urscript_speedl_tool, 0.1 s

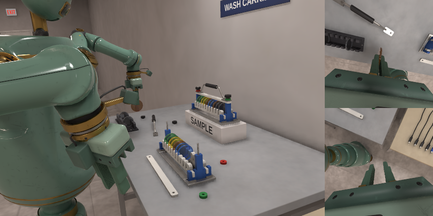R -101 231 399, 17 95 25, 83 0 -56, 26. L -147 260 1194, 0 100 1, 35 1 -94, 4. Base. Camera 434, -2 24 97, 100 8 0

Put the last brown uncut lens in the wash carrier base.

speedl(in_tool([0.000, 0.000, 0.000, 0.00, 0.00, 0.00]), a=5) # right
rq_move(195) # right
speedl(in_tool([0.033, 0.266, -0.034, 0.00, 0.00, 0.00]), a=5) # left
rq_move(255) # left
set_base([0.000, 0.000, 0.00])
